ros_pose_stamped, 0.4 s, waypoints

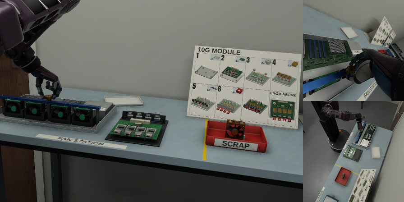R 499 -102 96, 0 0 -100, 59 -81 0, 22, tips 13 22 104, 21 57 106, 4 55 105, -8 36 47, -18 36 43. Base. Camera -508 -593 447, 94 12 -31, 14 -99 5
pose: {position: {x: 0.4992, y: -0.1023, z: 0.0964}, orientation: {x: -0.950, y: -0.311, z: -0.001, w: 0.002}}
gripper: {position: 0.0216}
thumb: {thumb_x: 0.0135, thumb_y: 0.0218, thumb_z: 0.1043}
index: {index_x: 0.0206, index_y: 0.0567, index_z: 0.1057}
middle: {middle_x: 0.0036, middle_y: 0.0552, middle_z: 0.1047}
ring: {ring_x: -0.0085, ring_y: 0.0359, ring_z: 0.0467}
little: {little_x: -0.0182, little_y: 0.0356, little_z: 0.0429}
base: {forward: 0.0000, left: 0.0000, turn_left: 0.000}

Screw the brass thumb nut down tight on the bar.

pose: {position: {x: 0.4994, y: -0.1008, z: 0.0967}, orientation: {x: -0.729, y: -0.684, z: 0.001, w: 0.002}}
gripper: {position: 0.0397}
thumb: {thumb_x: 0.0131, thumb_y: 0.0129, thumb_z: 0.1042}
index: {index_x: 0.0206, index_y: 0.0663, index_z: 0.1046}
middle: {middle_x: 0.0045, middle_y: 0.0658, middle_z: 0.1046}
ring: {ring_x: -0.0085, ring_y: 0.0342, ring_z: 0.0515}
little: {little_x: -0.0181, little_y: 0.0341, little_z: 0.0450}
base: {forward: 0.0001, left: 0.0000, turn_left: 0.000}
